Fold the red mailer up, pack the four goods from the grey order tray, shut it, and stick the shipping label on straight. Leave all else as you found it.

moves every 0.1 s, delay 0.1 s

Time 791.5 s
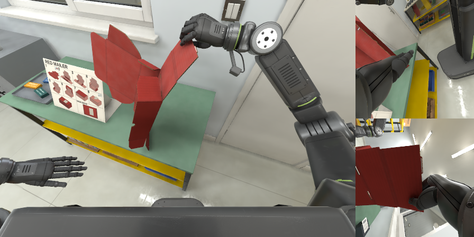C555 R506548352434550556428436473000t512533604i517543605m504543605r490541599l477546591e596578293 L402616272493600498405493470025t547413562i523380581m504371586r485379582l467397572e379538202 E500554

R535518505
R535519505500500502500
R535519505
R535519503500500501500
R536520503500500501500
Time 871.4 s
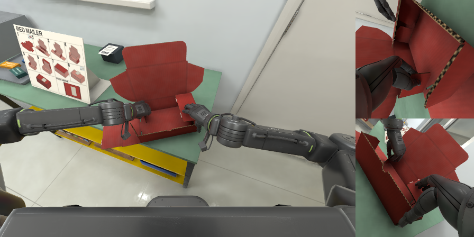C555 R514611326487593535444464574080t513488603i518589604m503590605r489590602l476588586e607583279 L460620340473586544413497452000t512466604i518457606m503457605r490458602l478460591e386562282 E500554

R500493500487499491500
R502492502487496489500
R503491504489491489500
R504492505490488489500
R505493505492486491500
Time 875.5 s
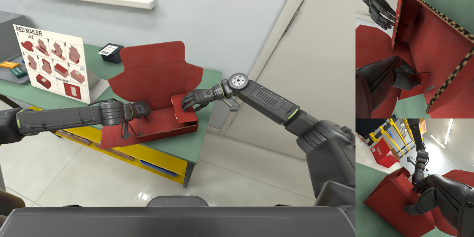C555 R514610340448585504417451474043t514514605i518569606m503571605r490573602l477574592e600582288 L460620340472586544413497451000t513466604i518456606m504457605r490459601l478462590e386562281 E500554

R499500499t499501499i500497499m500496500r500491500l500492500
Rt499504499i500496499m500495500r500493500l499494500 L501500499
Rt499504499i500497500r500494500l500495500
R500500499500500498500t499502500i500498500m500498500
R500501499501501496500t499501500i500499500
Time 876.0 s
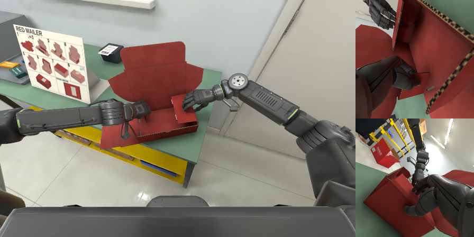C555 R513610340448585504417451474040t514513604i518566605m503565605r490562602l477564592e600582288 L460620340472586544413497451000t513466604i518456606m504457605r490459601l477462590e386562281 E500554

R500502499502501494500
R500503500502501492500t499501500
R500503500502501493500t499502500r500499500l500498500
Rt499501500m500499500
hold
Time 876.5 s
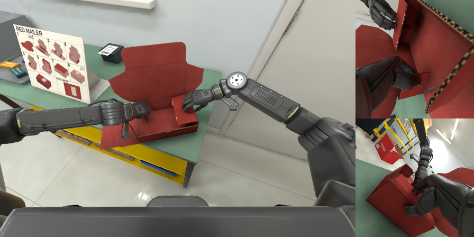C555 R514611340456589507413459474039t513513605i518566605m503565605r490560602l477562592e600580289 L460620340472586544413497451000t513466604i518456606m504457605r490459601l478461590e386562282 E500554

hold
hold
R500502499501501496500
R499503499501501493500
R498504499502502491500
R498503499502502491500
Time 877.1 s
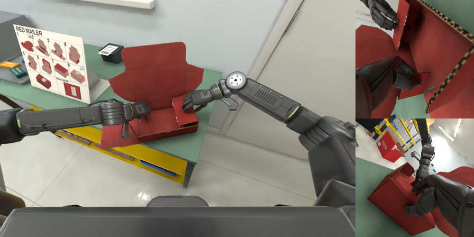C555 R514612340460591508411463475039t513513605i518566605m503564605r490560602l477561592e600579289 L460620340472586544413497451000t513466604i518456606m504457605r490459601l478461590e386562282 E500554

R498502499
R499501499501501496500
hold
hold
hold
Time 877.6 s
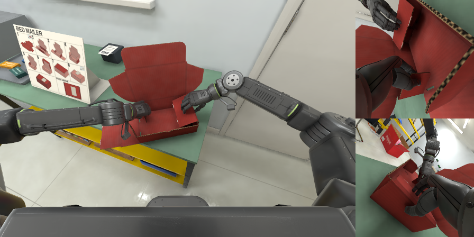C555 R513612340468594510407471476038t513513605i518565605m503564605r490560602l477561592e600577291 L460620340472586544413497451000t513466604i518456606m504457605r490459601l478461590e386562282 E500554

R499502499501500497500
R498504499501501493500
R498504499502501491500
R498504499502502491500
R499503499502501493500e497492505
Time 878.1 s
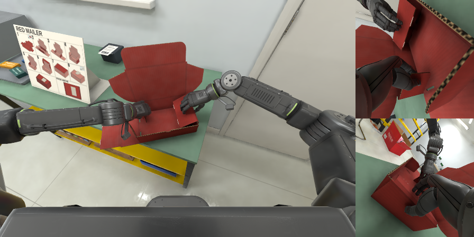C555 R513613340474596511406477476039t513513605i518565605m503564605r490560602l477561592e599576292 L460620340472586544413497451000t513466604i518456606m504457605r490459601l478461590e386562282 E500554

hold
hold
hold
hold
R501503499500500498500
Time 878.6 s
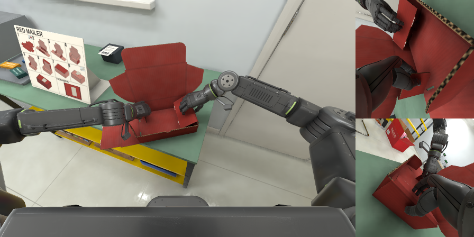C555 R513614340479597513404483477039t512513605i518565605m503564605r490560602l477561592e599574293 L460621340472586544413497451000t513466604i518456606m504457605r490459601l478461590e386562282 E500554

R501504499499500496500
R500505499499501493500
R500507499499501491500
R499509499499501490500
R500511500498501490500
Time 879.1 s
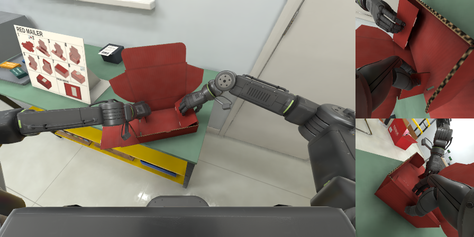C555 R513616340487598512403490478039t512513605i518565605m503565605r490560602l477561592e597573294 L460621340473586544413497451000t513466604i518456606m504457605r490459602l478461590e386562282 E500554

R500511500498501491500
R501510500498501492500
hold
Rr500500501 Lt503467481m500506497
hold
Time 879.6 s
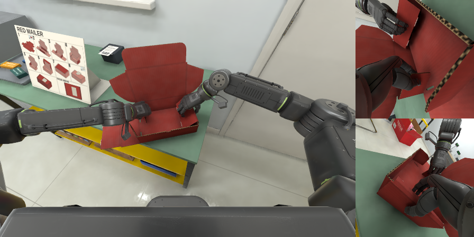C555 R513617340496599511402499479040t512512605i518565605m503566605r489560602l477561592e595571298 L461621340473586544413497451000t513466604i518456606m504457605r490459602l477461590e386562282 E500554

hold
R503506500500500500500m500498501r500499500 L500499500t501482493i499514494m500503499r500501500l501501500
R503504500500499503500 L499499499t499500500i500501500m501500500r500500501l499500500
R504501500500499506500 L497498499t500501500i501499500m500499500r500499500l500499500
R505498500500499509500 L495497498t500501500i503498500m500498500r500498499
R505495500500499510500 L494497498t500501500i501497500m500497500r500497499l501499499
R504493499500499511500 L493497498t500501499i500497500m500497500r500497500l499497500
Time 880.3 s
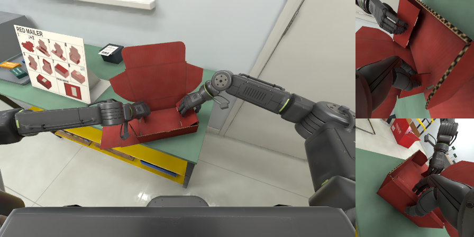C555 R513617340490599511403493478041t512512605i518566605m503566606r489561603l477561592e596573296 L459620340473586544413497452001t512469605i517455606m504456606r490457602l477460591e385562281 E500554

R503492499500499510500r500499499 L494497498t500507499i500492500m500491500r500492500l499487500
R502494498500499508500t500501500r500499499 L495497498t501513499i500487500m500488500r500488500l500480500
Lt501519499i500483500m500486500r500485501l503476499
Li500485500m499484500r500483501l501484500
Rr500501500 Lt500508500r500487500l501490500
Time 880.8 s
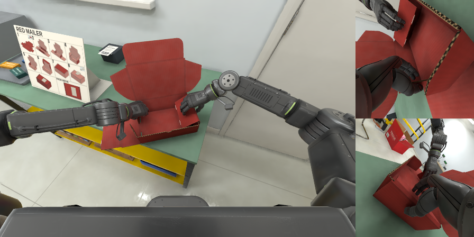C555 R513615340477597510405480476042t512511605i518566605m503565606r489560602l477561592e598575292 L457619339473586544413497451027t513482604i518442606m504444606r490445602l476440591e383561278 E500554

Lr500492500
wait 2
Lt500499500
R500499499
R500498498
hold
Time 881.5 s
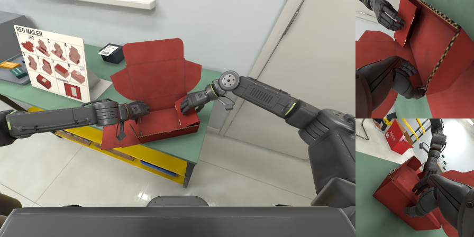C555 R513615340477597510405480476042t512511605i518566605m503565606r489560602l477561592e599575292 L457619339473586544413497451045t513490604i518433606m503432606r490432602l477430591e383561278 E500554

hold
hold
L500499499
R501500499e500496501 L500497499
Re499494501 L500494499e500494501
Re498493500 L500489499e501489501
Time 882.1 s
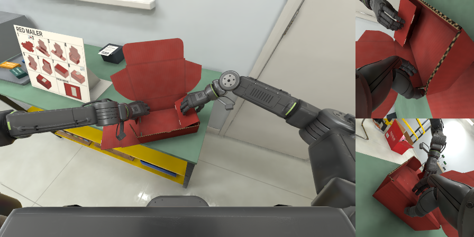C555 R513615339477597510405480476042t512511605i518566605m503565606r489560602l477561592e599575292 L457619339473586544413497451045t513490604i518433606m503432606r490432602l477430591e383561278 E500554

R500501499e497492500 L500485499e501485501
Re496490499 L501481499e501481501
Re496488499 L501478499e501479501
Re495487499 L501475499e501476501
Re495487498 L500475499e500475501
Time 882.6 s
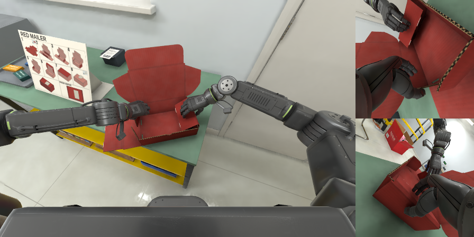C555 R514621340477597510405480476042t512511605i518566605m503565606r489560602l477561592e598577292 L457619339473586544413497451045t513490604i518433606m503432606r490432602l477430591e383560278 E500554

Re495486498 L500475499e500475501
R500500499e495487499 L500477499e500477501
R500499499e495489499 L500479499e501480501
Re496491499 L500483499e501484501
Re496493499 L500487499e501488501
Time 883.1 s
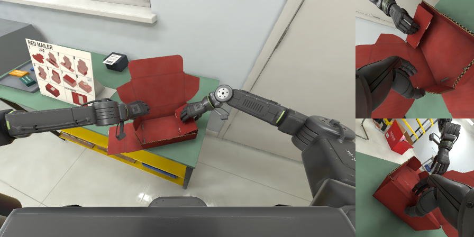C555 R513631340477597510405480476042t512511605i518566605m503565606r489560602l477561592e596581291 L457619339473586544413497451044t513489604i518433606m503432606r490432602l477430591e383560278 E500554

L500492499
hold
hold
hold
Li500499500
Lt500506501i500491499m500497500r500499500
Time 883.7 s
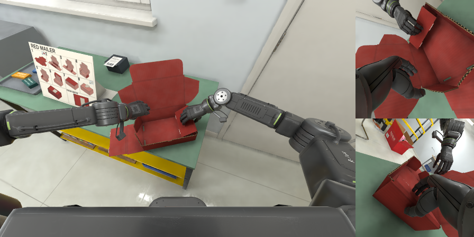C555 R513634339477597510405480476042t512511605i518566605m503565606r489560602l477561592e596583291 L457619339473586544413497451044t513489604i518433606m503432606r490432602l477430591e383560278 E500554

Lt500520499i500477495m500484498r500491499l499497500
Lt498532492i500466489m500470493r500480497l498487496
Lt498533487i500467486m500465488r500469492l498477490
Lt500524485i500478488r500471490l498471482
Lm500486492r500480491l499478483
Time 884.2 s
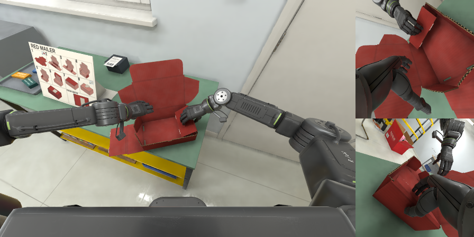C555 R513634339477597510405480476042t512511605i518566605m503565606r489560602l477561592e596583291 L457619339473586544413497451081t511523597i518396594m503400598r490407598l475413586e383560278 E500554

Lt501506494m500493495r500488493
Lr500492495l499495494
Li503499500m501505506r498501503l494501501
Li503499501m501505507r497499501
Lr497498500
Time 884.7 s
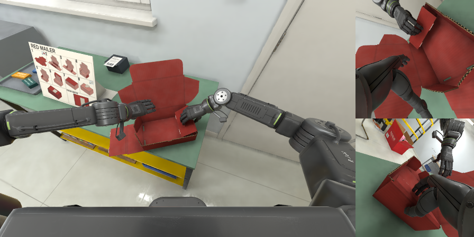C555 R513634339477597510405480476042t512511605i518566605m503565606r489560602l477561592e596583291 L457619339473586544413497451081t512531589i519390590m503392594r489391591l471396572e383560278 E500554

Li501498499m500499502r498495497
Li501496497m500497500r499495497
Lm500496500r500496498
Lm500496499r500496498
Lm500496499r500496498
Lm500495499r500497498
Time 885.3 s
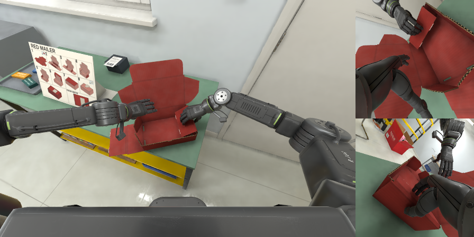C555 R513634339477597510405480476042t512511605i518566605m503565606r489560602l477561592e596583291 L457619339473586544413497451081t512532589i521385587m504389597r486383587l469398573e383560278 E500554

Lm500496499
Lm500496499
Lm500495498
Lm500495498
Lm500497498
hold
L500499498498500499500
L500499497496499496500
L500498497492499493500
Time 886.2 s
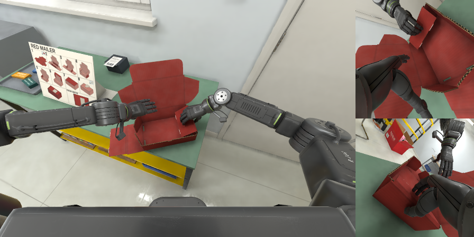C555 R513634339477597510405480476042t512511605i518566605m503565606r489560602l477561592e596583291 L457619339473586543413497451081t512532589i521385587m504380594r486382586l469398573e383560278 E500554

L499498496489498490500
L499497496486498488500
L499497495485498487500
L499496495484498486500
L499497494484498486500
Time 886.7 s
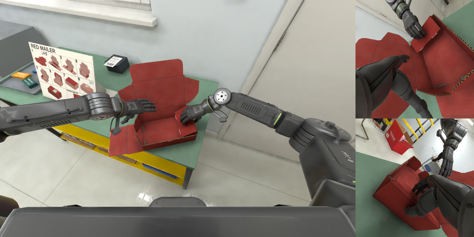C555 R513634339477597510405480476042t512511605i518566605m503565606r489560602l477561592e596583291 L457619337486596526414501449081t512532589i522385587m504380594r486382586l469398573e382558276 E500554

L498497495484498486500
L499497495484498486500
L499497495485498486500
L500498495485498487500
L499499495484498487500
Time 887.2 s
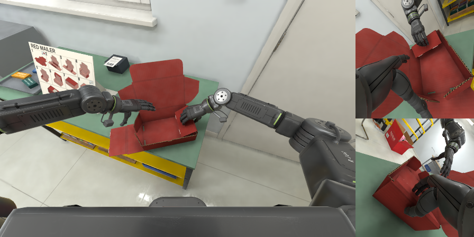C555 R513634339477597510405480476042t512511605i518566605m503565606r489560602l477561592e596583291 L457618334506600503416506446081t512532589i522385587m504380594r486382586l469398573e380556274 E500554

L499499495484498487500
L499498495485497486500
L499498495486496487500
L499500494489492490500
L500503493493486494500
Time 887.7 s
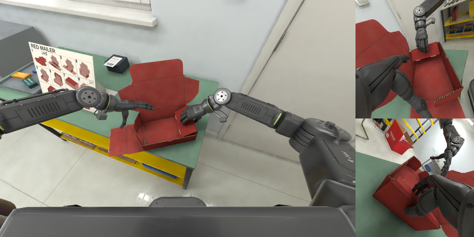C555 R513634339477597510405480476042t512511605i518566605m503565606r489560602l477561592e596583291 L457617332525595482420510441081t512532589i522385587m504380594r486382586l469398573e380559273 E500554

L501504493496482497500e495494492
L503504492498480499500
L503503492499480500500
L503503492499479500500
L503503493498479499500
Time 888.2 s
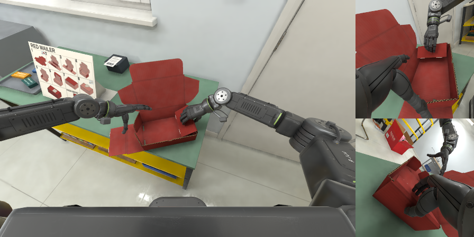C555 R513634339477597510405480476042t512511605i518566605m503565606r489560602l477561592e596583291 L458619329533593484439508421081t512532589i522385587m504380594r486382586l469398573e378557270 E500554

L502503493498479499500
L503504493498480499500
L502504493499480500500
L502505494499479500500
L503506495500479499500
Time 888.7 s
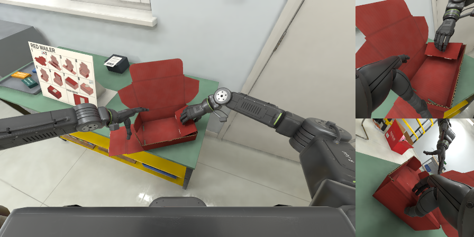C555 R513634340477597510405480476042t512511605i518566605m503565606r489560602l477561592e596583291 L459621327537593492465506406081t512532589i522385587m504380594r486382586l469398573e377558266 E500554

L504507496500479499500
L504508496500479498500
L504508496499479498500
L504508496499479499500
L505508496499479499500
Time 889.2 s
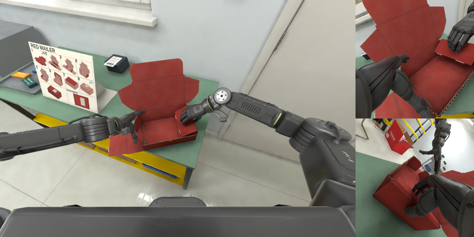C555 R513634340477597510405480476042t512511605i518566605m503565606r489560602l477561592e596583291 L460624325539592503495505400081t512532589i522385587m504380594r486382586l469398573e377564266 E500554

L505508496499479499500
L505507496500481499500
L503506497500485499500
L502504497500490499500
hold
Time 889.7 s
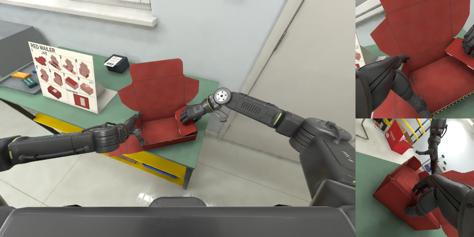C555 R513634340477597510405480476042t512511605i518566605m503565606r489560602l477561592e596583291 L461627324539591513523504403081t512532589i522385587m504380594r486382586l469398573e380571269 E500554

L501500499500498500500
hold
hold
hold
L500504498e501498502
L500507498
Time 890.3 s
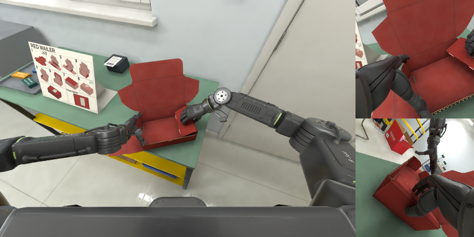C555 R513634340477597510405480476042t512511605i518566605m503565606r489560602l477561592e596583291 L462628324539591514526504403081t512532589i522385587m504380594r486382586l469398573e381572270 E500554

L499508498
L500508498
L500506497
L501505495
L502503493
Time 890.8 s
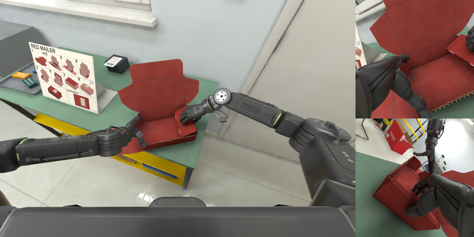C555 R513634340477597510405480476042t512511605i518566605m503565606r489560602l477561592e596583291 L462631324539591514526504403081t512532589i522385587m504380594r486382586l469398573e382573270 E500554

L502503492r499502501
L502503492r498502501
L501503492r498502501
Lr500499500
hold
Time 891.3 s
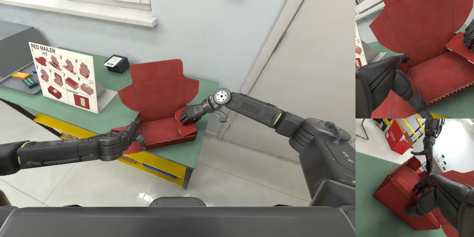C555 R513634340477597510405480476042t512511605i518566605m503565606r489560602l477561592e596583291 L462633321538591514526504403081t512532589i522385587m504380594r485383586l469398573e382574270 E500554

hold
hold
L501496500
L501492501
L501490503
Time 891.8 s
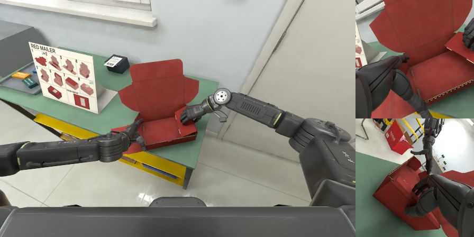C555 R513634340477597510405480476042t512511605i518566605m503565606r489560602l477561592e596583291 L462633321539591514526504403081t512532589i522385587m504380594r486382586l469398573e382574269 E500554

L501490504
L499492507
L499494509
L498499507
L499502504
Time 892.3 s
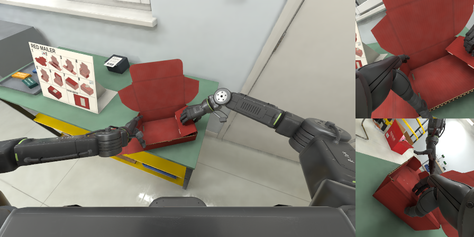C555 R513634340477597510405480476042t512511605i518566605m503565606r489560602l477561592e595583291 L462629324538591514526504403081t512532589i522385587m504380594r486382586l469398573e382573270 E500554

L500504500
L501504499
L501503499
hold
hold
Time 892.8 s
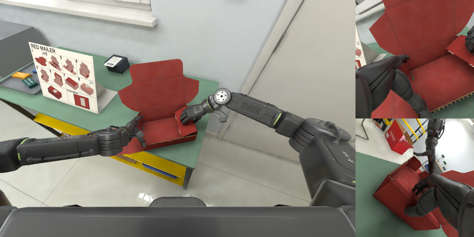C555 R513634340477597510405480476042t512511605i518566605m503565606r489560602l477561592e596583291 L462631324539591514526504403081t512532589i522385587m504380594r486382586l469398573e382573270 E500554

hold
L499499499
L498498499
L497498498
L497498498
L498500498
L499502498
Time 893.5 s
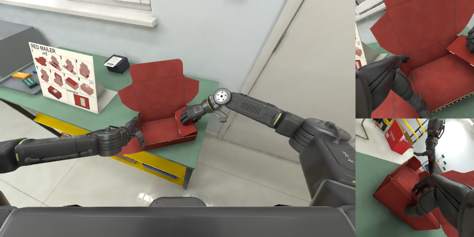C555 R513634340477597510405480476042t512511605i518566605m503565606r489560602l477561592e596583291 L461631324539591514526504403081t512532589i522385587m504380594r486382586l469398573e381573270 E500554

L500503499
L501503499
hold
Lr500499498
Lr499496495
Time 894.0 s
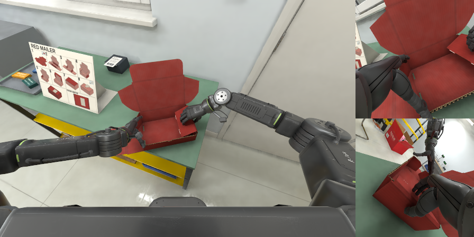C555 R513634340477597510405480476042t512511605i518566605m503565606r489560602l477561592e596583291 L461632324538591514526504403081t512532589i522385587m504380594r486381585l469398573e381573270 E500554

L500500499r499496494
Lr499500499
Lr500503503
L500500499r501504505
L500501498
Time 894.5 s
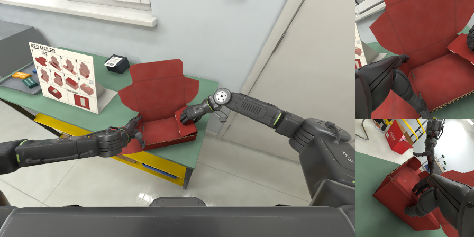C555 R513634340477597510405480476042t512511605i518566605m503565606r489560602l477561592e596583291 L461632324539591514526504403081t512532589i522385587m504380594r485379582l469398573e381574270 E500554

L500502497
L501503496r500503504
L501503495r499505505
L501502495r498508507
L501502496r497506505
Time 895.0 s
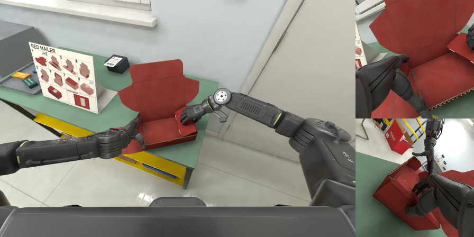C555 R513634340477597510405480476042t512511605i518566605m503565606r489560602l477561592e595583291 L461633323538591514526505403081t512532589i522385587m504380594r487380584l469398573e381574269 E500554

Lr496505504
hold
Lr497502501
L500501499r498500500
Lr500499499
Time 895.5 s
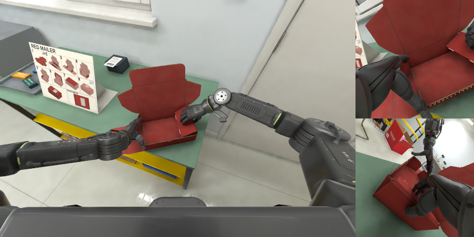C555 R513634340477597510405480476042t512511605i518566605m503565606r489560602l477561592e595583291 L461633322538591515526505403081t512532589i522385587m504380594r484384587l469398573e381574269 E500554

Lr501498499
Lr503499499
Lr504500501
Lr504503503
Lr502505505
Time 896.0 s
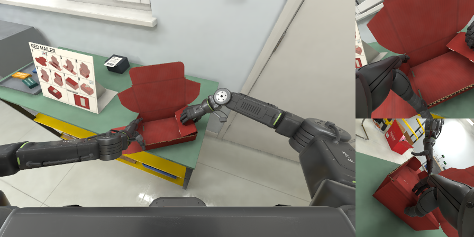C555 R513634340477597510405480476042t512511605i518566605m503565606r489560602l477561592e595583291 L461633322538591514526504403081t512532589i522385587m504380594r487379583l469398573e381574269 E500554

Lr498505505
Lr494506505
Lr490505504
Lr489505503
Lr491504502
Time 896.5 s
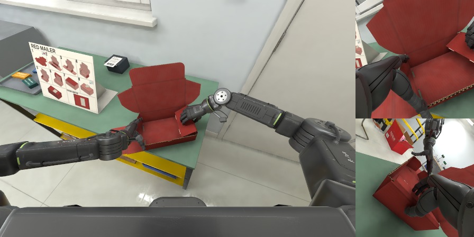C555 R513634340477597510405480476042t512511605i518566605m503565606r489560602l477561592e595583291 L461633322538591515526505403081t512532589i522385587m504380594r486383587l469398573e381574269 E500554

Lr496503501
Lr502502502
Lr507502503
Lt489493506r512503504
Lt488489508r512505505
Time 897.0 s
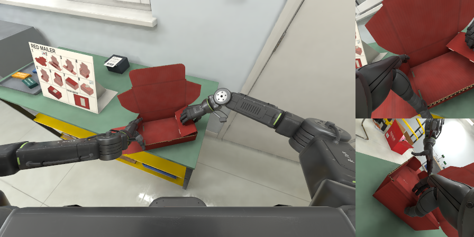C555 R513634340477597510405480476042t512511605i518566605m503565606r489560602l477561592e595583291 L461633322538591515525505403081t512532589i522385587m504380594r483382585l469398573e381574269 E500554

Lt490489507r510505505
Lt490483507r502502503
Lt490480506r493499500
Lt491479505r487496495
Lt492485502r487496495
